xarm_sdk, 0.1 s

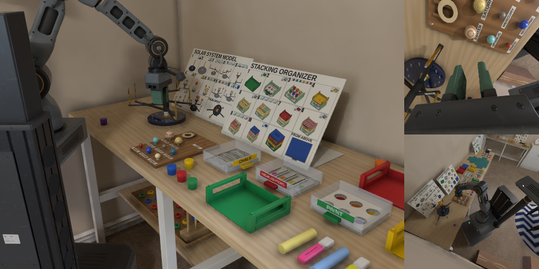R 205 -380 924, 0 0 -100, -93 36 0, 24. Base. Camera -1049 -607 1285, 93 6 -37, 5 -100 -2
arm.set_servo_cartesian([205.3, -380.2, 924.5, -179.8, 0.0, -110.9])
arm.set_gripper_position(218)
base.move(0.0, 0.0, 0.0)

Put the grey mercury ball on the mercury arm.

arm.set_servo_cartesian([163.3, -382.9, 899.4, -179.8, 0.0, -113.4])
